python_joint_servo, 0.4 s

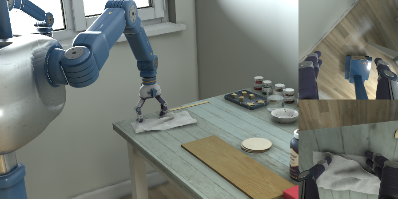R joints 115 4 77 -2 -37 46, 610 -252 17, 0 0 -100, 67 -74 0, 83, tips 0 -50 145, 12 49 146, -12 52 146. L joints 127 0 66 0 -60 90, 658 226 187, 0 0 -100, 0 -100 0, 126, tips 0 75 145, 12 -74 147, -12 -74 147. Torso joints 687. Camera -1117 -874 759, 88 32 -34, 31 -95 -8
right.servo_j([2.000, 0.067, 1.345, -0.037, -0.638, 0.799])
right.gripper.move(0.083)
right.move_thumb(0.000, -0.050, 0.145)
right.move_index(0.012, 0.049, 0.146)
right.move_middle(-0.012, 0.052, 0.146)
left.servo_j([2.223, 0.000, 1.158, -0.002, -1.048, 1.573])
left.gripper.move(0.126)
left.move_thumb(0.000, 0.075, 0.145)
left.move_index(0.012, -0.074, 0.147)
left.move_middle(-0.012, -0.074, 0.147)
torso.move(0.687)

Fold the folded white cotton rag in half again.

right.servo_j([1.999, 0.059, 1.352, -0.023, -0.632, 0.834])
right.gripper.move(0.096)
right.move_thumb(0.000, -0.055, 0.145)
right.move_index(0.012, 0.055, 0.146)
right.move_middle(-0.012, 0.060, 0.146)
left.servo_j([2.219, -0.001, 1.152, -0.001, -1.052, 1.574])
